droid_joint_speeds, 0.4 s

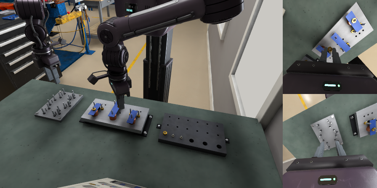R joints 111 51 -125 109 -69 6 -31, 453 -252 159, 0 0 -100, 7 100 0, 38. L joints 96 25 -112 107 -70 0 133, 417 75 122, 0 0 -100, -61 -79 0, 16. Torso joints 833. Base. Camera 824 395 571, -69 -38 -61, -49 87 0

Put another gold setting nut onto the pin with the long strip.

[0.00, 0.00, 0.02, 0.00, -0.02, 0.00, 0.00, 0.66, -0.08, -0.24, 0.05, -0.22, -0.02, 0.01, -0.06, 0.91, -0.003, 0.000, 0.000, 0.000]
